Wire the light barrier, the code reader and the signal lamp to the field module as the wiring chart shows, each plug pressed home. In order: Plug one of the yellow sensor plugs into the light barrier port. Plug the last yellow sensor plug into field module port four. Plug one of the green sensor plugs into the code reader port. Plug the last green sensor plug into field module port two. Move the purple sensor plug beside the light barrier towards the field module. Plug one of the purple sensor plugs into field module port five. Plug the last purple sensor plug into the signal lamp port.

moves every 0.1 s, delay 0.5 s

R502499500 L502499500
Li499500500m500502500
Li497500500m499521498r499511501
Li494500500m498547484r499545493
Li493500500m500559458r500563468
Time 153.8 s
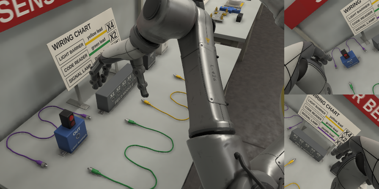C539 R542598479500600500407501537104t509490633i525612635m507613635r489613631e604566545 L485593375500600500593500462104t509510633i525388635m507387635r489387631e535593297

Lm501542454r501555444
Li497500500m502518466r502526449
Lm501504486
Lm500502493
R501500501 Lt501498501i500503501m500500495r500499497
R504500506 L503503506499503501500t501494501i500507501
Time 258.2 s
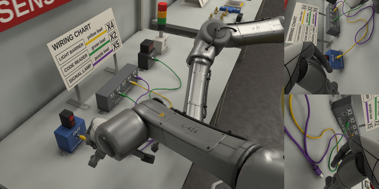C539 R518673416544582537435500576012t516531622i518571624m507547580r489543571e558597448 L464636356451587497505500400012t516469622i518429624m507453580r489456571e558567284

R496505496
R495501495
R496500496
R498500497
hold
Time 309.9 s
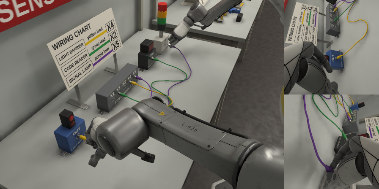C539 R540671576456586526450500413001t518540622i519565623m507549568r489547560e641579561 L464636356451587497505500400012t516469622i518429624m507453580r489456571e558568284

Rt500509497
Rt500509497
Rt500509496
Rt500509496
Rt500509496
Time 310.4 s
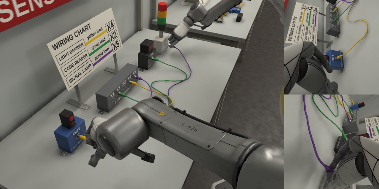C539 R540671576456586526450500413001t518540622i519565623m507549568r489547560e641579561 L464636356451587497505500400012t516469622i518429624m507453580r489456571e558568284

Rt500509496
Rt500509496
Rt500509496
Rt500509496
Rt500509496
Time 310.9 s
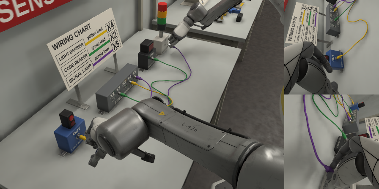C539 R540671576456586526450500413001t518540622i519565623m507549568r489547560e641579561 L464636356451587497505500400012t516469622i518429624m507453580r489456571e558568284

Rt500509496
Rt500509497
Rt500509497
Rt500509496
Rt500509496
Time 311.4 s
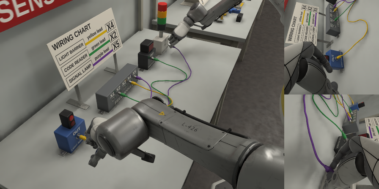C539 R540671576456586526450500413001t518540622i519565623m507549568r489547560e641579561 L464636356451587497505500400012t516469622i518429624m507453580r489456571e558568284

Rt500509496
Rt500509496
Rt500509496
Rt500509496
Rt500509496
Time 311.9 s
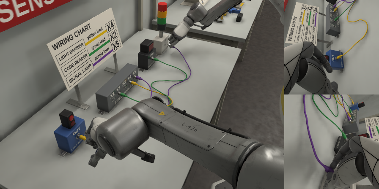C539 R540671576456586526450500413001t518540622i519565623m507549568r489547560e641579561 L464636356451587497505500400012t516469622i518429624m507453580r489456571e558568284

Rt500509496
Rt500509496
Rt500509496
Rt500509497
Rt500509497
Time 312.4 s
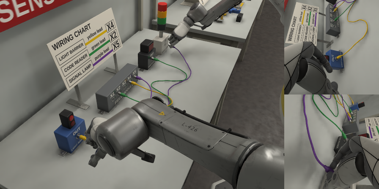C539 R540671576456586526450500413001t518540622i519565623m507549568r489547560e641579561 L464636356451587497505500400012t516469622i518429624m507453580r489456571e558568284

Rt500509496
Rt500509496
Rt500509496
Rt500509496
Rt500509496
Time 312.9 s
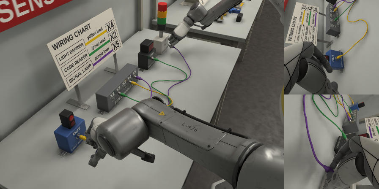C539 R540671576456586526450500413001t518540622i519565623m507549568r489547560e641579561 L464636356451587497505500400012t516469622i518429624m507453580r489456571e558568284

Rt500509496
Rt500509496
Rt500509496
Rt500509496
Rt500509496
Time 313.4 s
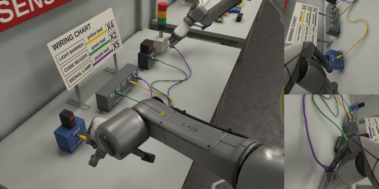C539 R540671576456586526450500413001t518540622i519565623m507549568r489547560e641579561 L464636356451587497505500400012t516469622i518429624m507453580r489456571e558568284

Rt500509496
Rt500508496
Rt500508496
Rt499508497
Rt499509497
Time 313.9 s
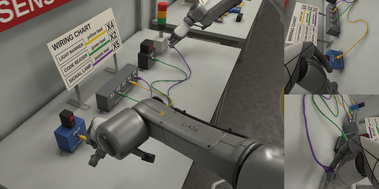C539 R540671576456586526450500413000t518540622i518565624m507549568r489547560e641579561 L464636356451587497505500400012t516469622i518429624m507453580r489456571e558568284

Rt499509497
Rt500510496i502491496
Rt500509496
Rt500509496
Rt499509496
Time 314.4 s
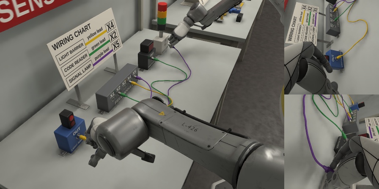C539 R540671576456586526450500413001t518540622i519565624m507549568r489547560e641579561 L464636356451587497505500400012t516469622i518429624m507453580r489456571e558568284

Rt499509496
Rt500509496
Rt500509496
Rt500509497
Rt500509497
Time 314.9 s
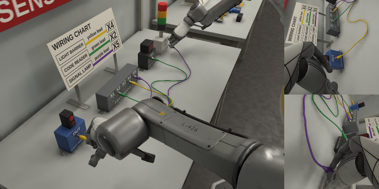C539 R540671576456586526450500413000t518540622i519565624m507549568r489547560e641579561 L464636356451587497505500400012t516469622i518429624m507453580r489456571e558568284

Rt500509497
Rt500509496
Rt500509496
Rt500509496
Rt500509496
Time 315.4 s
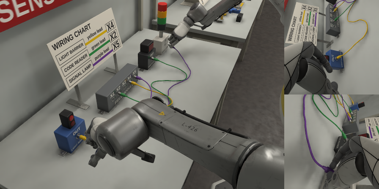C539 R540671576456586526450500413000t518540622i519565624m507549568r489547560e641579561 L464636356451587497505500400012t516469622i518429624m507453580r489456571e558568284

Rt500509496
Rt500509497
Rt500509497
Rt500509497
Rt500509496
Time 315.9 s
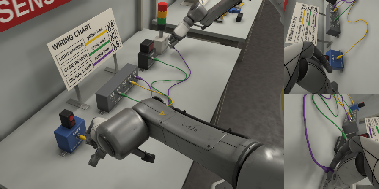C539 R540671576456586526450500413000t518540622i519565624m507549568r489547560e641579561 L464636356451587497505500400012t516469622i518429624m507453580r489456571e558568284

Rt500509496
Rt500509496
Rt500509496
Rt500509496
Rt500509497
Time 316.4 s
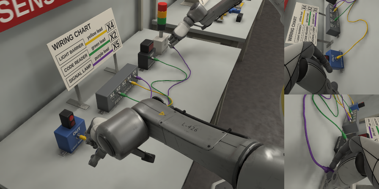C539 R540671576456586526450500413000t518540622i519565624m507549568r489547560e641579561 L464636356451587497505500400012t516469622i518429624m507453580r489456571e558568284

Rt500509497
Rt500509497
Rt500509496
Rt500509496
Rt500509496
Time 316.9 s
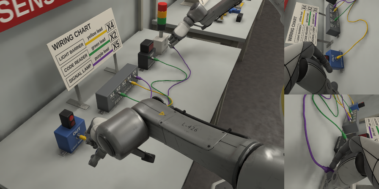C539 R540671576456586526450500413000t518540622i519565624m507549568r489547560e641579561 L464636356451587497505500400012t516469622i518429624m507453580r489456571e558568284

Rt500509496
Rt500509496
Rt500509496
Rt500509497
Rt500509497
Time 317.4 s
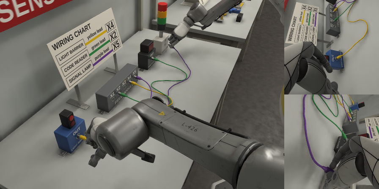C539 R540671576456586526450500413000t518540622i519565624m507549568r489547560e641579561 L464636356451587497505500400012t516469622i518429624m507453580r489456571e558568284

Rt500509497
Rt500509496
Rt500509496
Rt500509496
Rt500509496
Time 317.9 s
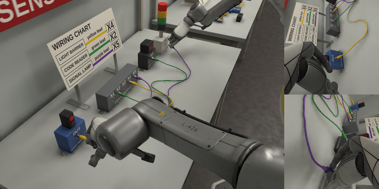C539 R540671576456586526450500413000t518540622i519565624m507549568r489547560e641579561 L464636356451587497505500400012t516469622i518429624m507453580r489456571e558568284

Rt500509496
Rt500509496
Rt500509497
Rt500509497
Rt500509497
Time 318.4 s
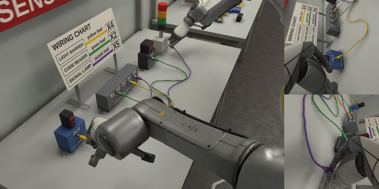C539 R540671576456586526450500413000t518540622i519565624m507549568r489547560e641579561 L464636356451587497505500400012t516469622i518429624m507453580r489456571e558568284

Rt500509496
Rt500509496
Rt500509496
Rt500509496
Rt500509496
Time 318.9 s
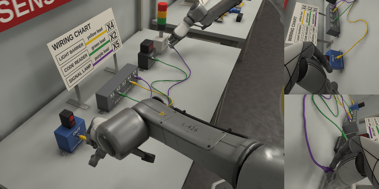C539 R540671576456586526450500413000t518540622i519565624m507549568r489547560e641579561 L464636356451587497505500400012t516469622i518429624m507453580r489456571e558568284

R503500501t500509496
R507502505t500509496e504507502
R513504510500501500500t500509497e510511503
R518506515500502501500t500509497e515512503
R520506519501506502500t500509497e517511503
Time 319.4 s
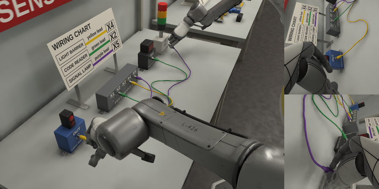C539 R540671576456586526450500413000t518540622i519565624m507549568r489547560e641579561 L464636356451587497505500400012t516469622i518429624m507453580r489456571e558568284

R517505523502512502500t500509496
R512504525502516503500t500509496
R508504522503517503500t500511495i501489495
R504505511503515503500t501513495i502487494
R497504491502508502500t501515494i503485493
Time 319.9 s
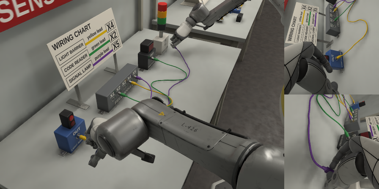C539 R545673580456586527449500414000t518540622i519565624m507549568r489547560e646583562 L464636356451587497505500400012t516469622i518429624m507453580r489456571e558568284

R493503475t501517492i503483491
R491503470t501517492
R492504473t500511495i501489495
R494504479500500500500t500509496i502492496
R496504485t500509496
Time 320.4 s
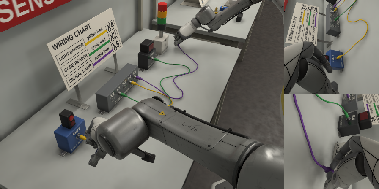C539 R550676592461583541428500431000t518540622i519565624m507549567r489547560e655587563 L464636356451587497505500400012t516469622i518429624m507453580r489456571e558568284

R498505492t500509496
R500506497t500509496
Rt500509496
Rt500510496i501491496
Rt501513495i502489495
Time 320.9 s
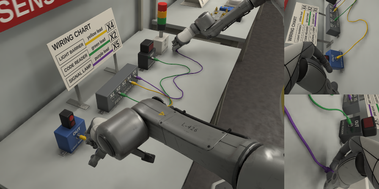C539 R546679579462582542427501432000t518540623i519564624m507549567r489547560e656590564 L464636356451587497505500400012t516469622i518429624m507453580r489456571e557568284

R501501500t501515494i502487494
Rt500509497i501492497
R501502500t500501499i500498499
R501502499t500499500i500501500
R502503498
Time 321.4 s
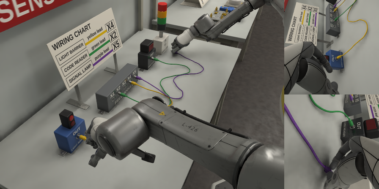C539 R545680577461582542427500432000t518541622i519563623m507549567r489547560e655592564 L464636356450587497505500400012t516469622i518429624m507453580r489456571e557568284

R503503497t500499500i500502500
R503502497t500499500i500502500
R503501497t500496500i500504500
R503501497t499491499i499507500m500499505r500498504
Rt499491499i499507500m500499506r500497507
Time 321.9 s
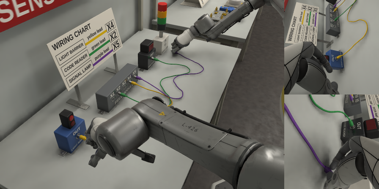C539 R545681577461582542427500432000t518540622i519563623m507549567r489547560e656592564 L464636356451587497505500400012t516469622i518429624m507453580r489456571e557568284

Rt499495500i499503500m500500506r500498508
Rt500500501m500500507r500499506
Ri500498501m500500506r500500504
Rt500501500m500499505
Rt500502500i500498500r500500502
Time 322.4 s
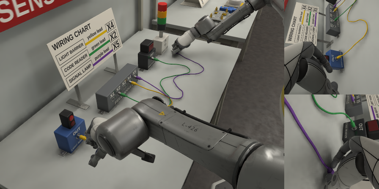C539 R547682576461582542427500432008t517535622i518569623m507548568r489546561e657594564 L464636356451587497505500400012t516469622i518429624m507453580r489456571e557568284

R500501500t501505500i501495500
R500501501t501505500i501494500
Rt501505500
Rt501505500i501495500
R501502500t501505500i501495500
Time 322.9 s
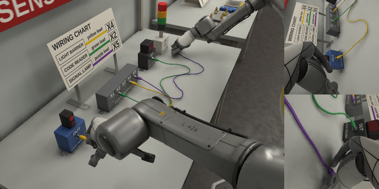C539 R547682576461582542427500432012t516531623i518571624m507547579r489544570e657594564 L464636356451587497505500400012t516469622i518429624m507453580r489456571e557568284

Rt500501500i500497500
Rt501506498i501494497r500500499
Rt501514494i502487493m500500497r500500497
Rt502521491i504480489
R502498499t502520491i504482490m500500496r500500497
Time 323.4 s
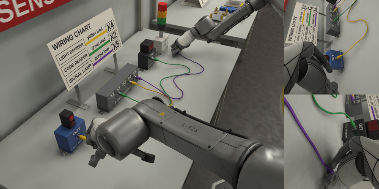C539 R546682576461582542427500432003t517537623i518566624m507547580r489544571e657594564 L464636356451587497505500400012t516469622i518429624m507453580r489456571e557568284

R504491498t502519492i504481490m500500497r500500497
R504482498500499500500t502518493i504482491m500500497r500500497
R504473498500497499500t501513495i502488494m500500497r500500497
R500473498499494499500t501510496i502490495m500500497r500501497
R493483500498491498500t501510496m500500497r500501497
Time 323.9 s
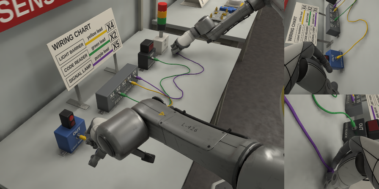C539 R546682576461582542427500432000t518539622i519564623m507547578r489544570e657594564 L464636356451587497505500400012t516469622i518429624m507453580r489456571e557568284

R488493503497490497500t501513495i502488494m500500497r500501497
R487497504497491497500t501515494i503486493m500500497r500501497
R490499503498492498500t501513495i502488494m500501497
R494499502499494498500t500509497i501492497r500501498
R497499501t500509497m500501499
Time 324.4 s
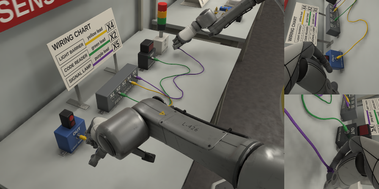C539 R547672575460582540430500429000t518539622i519564623m507547573r489544565e656583563 L464636356450587497505500400012t516469622i518429624m507453580r489456571e558568284

R499499500500499500500t500509497
Rt501509497
Rt501509497
Rt501509497
R500499500500499500500t501509497
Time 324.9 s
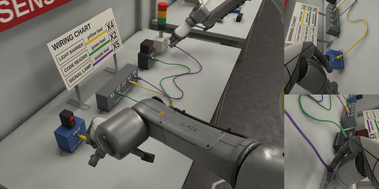C539 R541671576458586530442500418001t518539622i519564623m507548568r489546560e644579562 L464636356451587497505499400012t516469622i518429624m507453580r489456571e558568284

R499499500501495501500t501509497
R497500501501493502500t501509497
R497501501501494502500t501509497
R496500501501496502500t500509497
R497499501t500509497
R497499501500499500500t500509497
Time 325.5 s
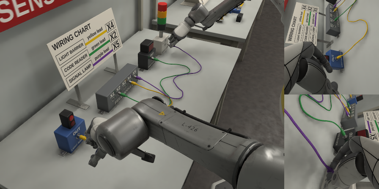C539 R540671576458586529444500417001t518539622i519564624m507548568r489546560e643579562 L464636356450587497505500400012t516469622i518429624m507453580r489456571e558568284

R498499501t500509496
R498499501t500511496i502489495
Rt501513495i503487494
R498499500t501515494i503486493
R498499500t501517493i503484492
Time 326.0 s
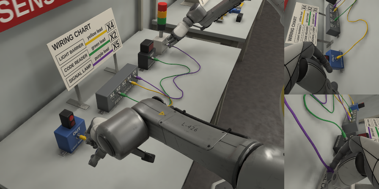C539 R538671577453584527451500413001t518539622i519564624m507548568r489546560e641582562 L464636356451587497505500400012t516469622i518429624m507453580r489456571e558568284

R498499500t501519492i502483491
R498499500t502520491i503482490
R501499499t502520491i503482490
R500499499t502520491
R500499499t502520490
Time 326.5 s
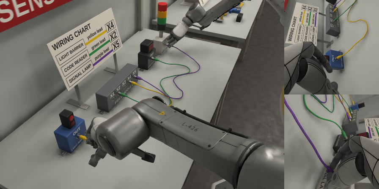C539 R537671578453584526452500412001t518539622i520564623m507548568r489546560e640582562 L464636356450587497505500400012t516469622i518429624m507453580r489456571e557568284

Rt502521491
Rt502521491
Rt502521491
R500498496t502516493i499486492
R499498496t500506498i499496498
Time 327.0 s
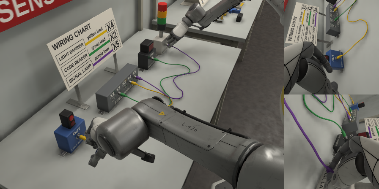C539 R537672578453584527451500413001t518539622i522563623m507548568r489546560e640582562 L464636356451587497505500400012t516469622i518429624m507453580r489456571e557568284

Rt500499500i500501500
hold
Ri501501500
Rt500499500
R501500500t500497500i501503500
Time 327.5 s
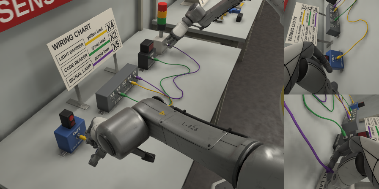C539 R537671578453584527451500413001t518538622i523562623m507548568r489546560e640582562 L464636356450587497505499400012t516469622i518429624m507453580r489456571e558568284

R501501500e499506501
R500502500e500508501
Rt500499500i498501500m500499505r500498505
Ri497501500m500498508r500498508
Ri496501500m500498508r500498509
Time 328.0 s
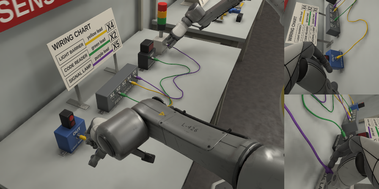C539 R536671577453584526452500412004t517537622i524565624m507548568r489546560e639582562 L464636356451587497505500400012t516469622i518429624m507453580r489456571e558568284

Rm499500507r500499506
R501499499i498500500r500500504
Ri498500500m500501503r500500502
hold
R502499499
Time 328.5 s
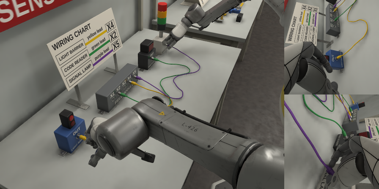C539 R536672577453584526452500412007t517534623i522568624m507546574r489544566e640584562 L464636356451587497505500400012t516469622i518429624m507453580r489456571e558568284

Rm500500501
hold
R501499500
hold
R501500500500499500500
R501501500501497500500
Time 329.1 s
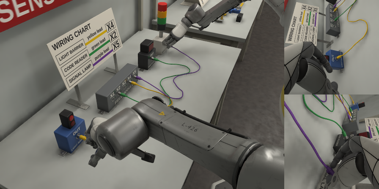C539 R536672577453584526452500412008t517534623i518568624m507547580r489544571e640584562 L464636356451587497505500400012t516469622i518429624m507453580r489456571e558568284

R501501500501497500500
hold
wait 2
R500499499t501504500i500497500
R499499500t501505500i500495500
Rt501505500
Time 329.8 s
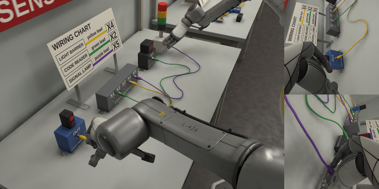C539 R537673577452584525454501411008t517534623i518568624m507547580r489544571e639584562 L464636356451587497505500400012t516469622i518429624m507453580r489456571e558568284

Rt500501500i501495500
Rt500507497i501493496m500500499r500500499
Rt502515494i503486492m500500497r500500497
Rt503522491i504481489m500500496
Rt502521491i503483490r500500497
Rt502520492m500500497r500500497
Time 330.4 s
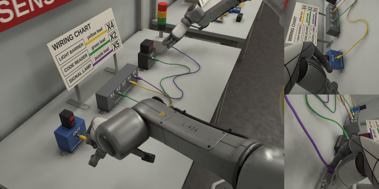C539 R536673578452584525455501411003t517537623i518565624m507547580r489544571e639584562 L464636356451587497505500400012t516469622i518429624m507453580r489456571e558568284

R501498499t502520492i502482490m500500497r500500497
R501498498t502519493m500500497r500500497
Rt503519493m500500497r500501497
R499498501
R499498502t503519492m500500497r500501497
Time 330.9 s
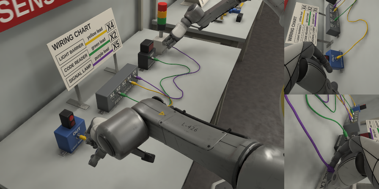C539 R536673578452584526454501411000t518539621i526563623m507547576r489544567e639584562 L464636356451587497505500400012t516469622i518429624m507453580r489456571e558568284

R499498502
R498498502t503519492m500500497r500501498
hold
R498498502t503519492m500501498r500502499
R497498502
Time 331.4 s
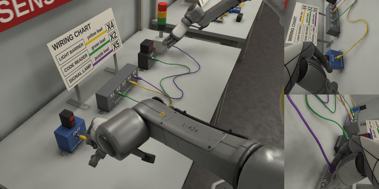C539 R536672577452584525455501411000t518539622i519562623m507547572r489544563e639584562 L464636356450587497505500400012t516469622i518429624m507453580r489456571e558568284

R497498503
R496498503
R496499504
R495498504
R494498504
R494498504t502519493i503484492m500501500
